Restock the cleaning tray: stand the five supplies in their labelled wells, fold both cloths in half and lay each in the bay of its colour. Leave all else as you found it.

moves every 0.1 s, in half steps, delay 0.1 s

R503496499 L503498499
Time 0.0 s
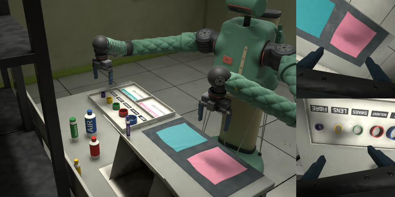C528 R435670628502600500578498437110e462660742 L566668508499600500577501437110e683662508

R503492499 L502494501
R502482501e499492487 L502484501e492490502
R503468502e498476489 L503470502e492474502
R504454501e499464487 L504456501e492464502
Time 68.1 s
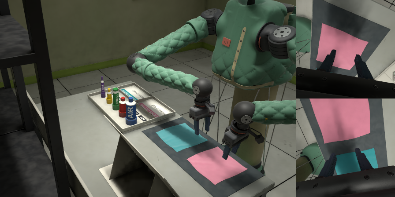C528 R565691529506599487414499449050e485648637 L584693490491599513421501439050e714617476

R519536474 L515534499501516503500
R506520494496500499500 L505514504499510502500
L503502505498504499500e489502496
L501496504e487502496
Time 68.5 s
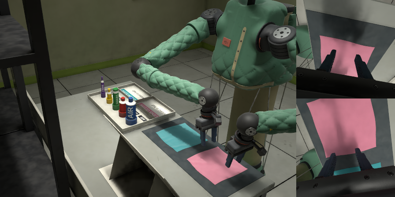C528 R570698522508598484414499450050e490652631 L588701489492598516413501450050e716618477

Le490504497
hold
hold
hold
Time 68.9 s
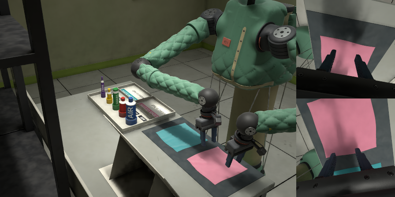C528 R570698522508598484414499450050e490652632 L588701490492598516413501450050e716617477

R499496504
R496496507 L498494506
hold
hold
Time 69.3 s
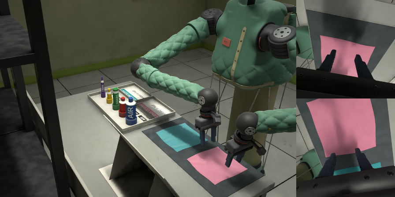C528 R569698523508598484414498450050e490652632 L587701490492598516413501450050e716617476

L501496503
hold
R501500503 L501498503
R497514501 L497514501
R494530500 L496532501
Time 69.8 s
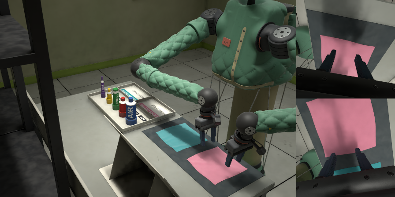C528 R569698523508598484414498450050e490652632 L587701490492598516413501450050e716617476

R494544500 L496544501
R494552500 L496548499
R496544501 L496540501
R498534499 L497530503
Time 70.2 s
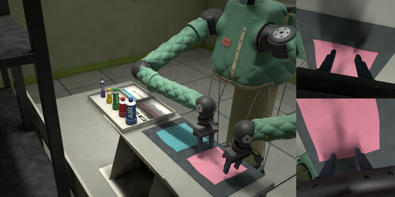C528 R568709522508598484414499450050e491656634 L586711489492598516413502450050e713620476

R497524501 L499520502
R497516501 L499512502
R497508501 L499506504
hold
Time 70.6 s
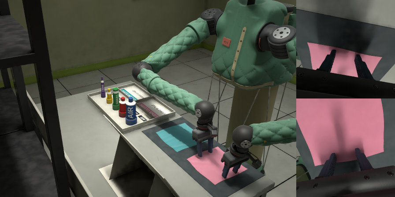C528 R567713522508598484414499450050e491659634 L586716490492598516413501450050e712623476

hold
R499506502500500500490 L501500503502500501490
R499506502500500500490 L499500502502500501490
R499504504500500500490 L499500502500500500490
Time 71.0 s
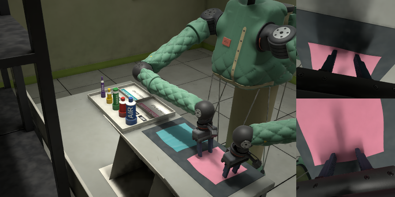C528 R567713522508598484414499450049e492659634 L586716489492598516413501450040e712623476

R499504504500500500494
hold
hold
R501504504500500500490 L501500504500500500490
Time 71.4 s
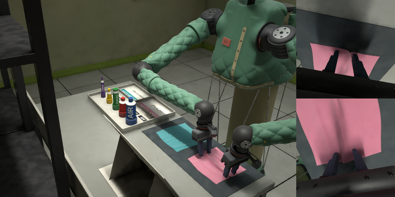C528 R567713522508598484414499450036e491659635 L586716489492598516413501450035e712623476

R501504504500500500490 L501498504500500500490
R501504504500500500494 L501498504500500500496
hold
hold
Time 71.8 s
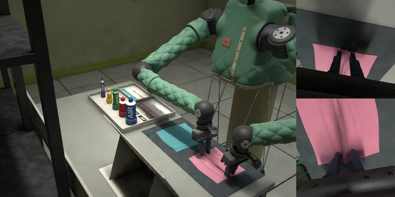C528 R567713522508598484414499450023e491659635 L586716490492598516413501450022e712623476

hold
R501504503500500500490 L501498503500500500490
R501504504500500500490 L499496502500500500490
R501502504500500500496 L499496502500500500497
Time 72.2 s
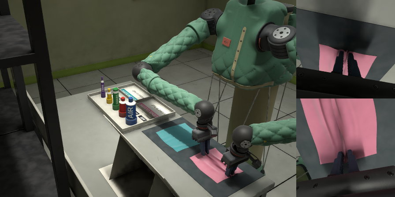C528 R567713522508598484414499450013e491659635 L586716490492598516413501450012e712623476

hold
hold
hold
R499502502500500500495 L499496502500500500495
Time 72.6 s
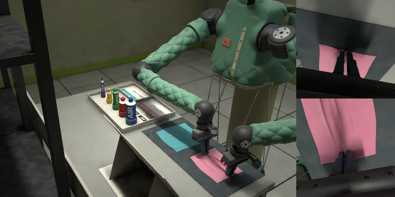C528 R567713522508598484414499450008e491659635 L586716490492598516413501450009e712623476

L501496503
R501500503 L501496503
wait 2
R501478503 L501474503
R501452504 L502450501
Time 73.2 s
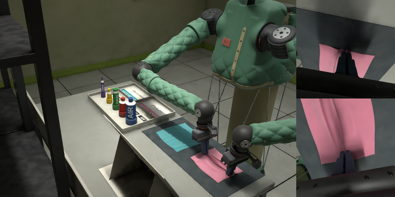C528 R567713522508598484414499450003e491659635 L586716490492598517413501450003e712623476

R499432504 L501432503
R499422504 L498424506
R496408507 L496408507
R491398514 L493396515e495478496
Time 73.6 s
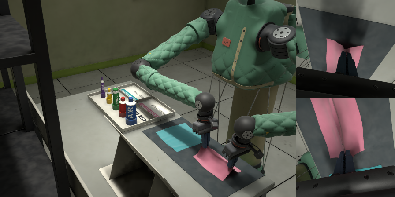C528 R567701522508598483414499450003e489653634 L586703490492598516413501450003e714619476

R478408537e476466517 L479404539
R461426563 L461424563500498500500
R447458582500498500500 L445460585
R438480589 L436484595
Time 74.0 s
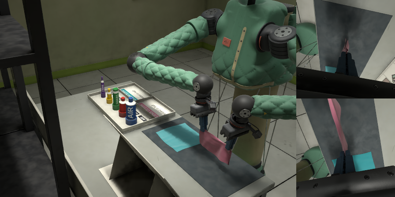C528 R563683529508598483414499450003e483645639 L581685497492598516414501449003e711616475

R439496592 L435496597
R443496593502498501500 L437492593500498500500e403532482
R442496597 L437492591
R439498598500498500500 L438494589
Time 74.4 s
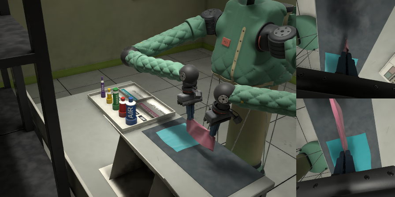C528 R549680548508598483414498449003e473643659 L567682516492598516414501449003e693624470

R436500595 L438496596
R435500591 L437496599500498500500
R434500588503498499500 L442496597
R431500591 L444496596e386530510
